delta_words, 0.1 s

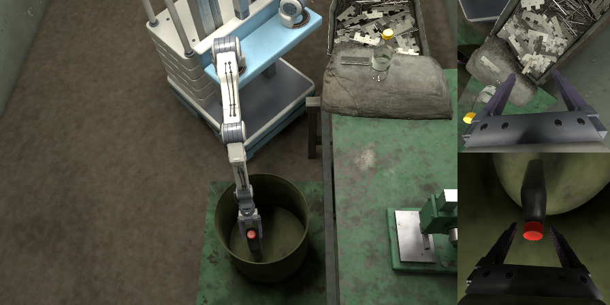R -190 1777 570, 2 86 -50, 100 0 3, 70. L 427 1011 1221, 0 100 0, 76 0 65, 80. Camera 1995, -14 86 49, 99 16 0

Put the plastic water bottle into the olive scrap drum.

R up 40 away 8 tipaway 0 L right 0
